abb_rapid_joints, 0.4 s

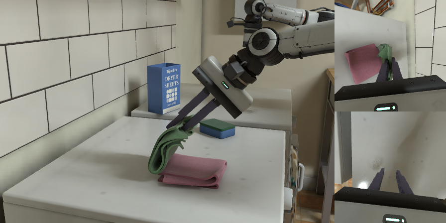R joints 94 32 -81 66 -93 99 34, 590 -239 115, 5 0 -100, 0 -100 0, 44. L joints 113 61 -124 84 -102 38 124, 675 434 109, 71 3 -70, 70 2 71, 12. Torso joints 320. Camera 458 1161 358, 30 -92 -27, -95 -31 0
T_ROB_R: MoveAbsJ [93.7,32.0,-80.9,66.3,-93.3,99.1,34.3], vmax, fine, tool0;
T_ROB_R: g_MoveTo 43.9;
T_ROB_L: MoveAbsJ [113.2,60.8,-123.8,84.2,-101.8,37.5,124.4], vmax, fine, tool0;
T_ROB_L: g_MoveTo 11.8;
Set_torso [319.5];

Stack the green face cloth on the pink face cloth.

T_ROB_R: MoveAbsJ [93.6,32.0,-80.9,66.4,-93.4,99.0,34.3], vmax, fine, tool0;
T_ROB_L: MoveAbsJ [111.4,70.2,-120.9,96.5,-112.3,40.2,131.0], vmax, fine, tool0;
T_ROB_L: g_MoveTo 7.2;
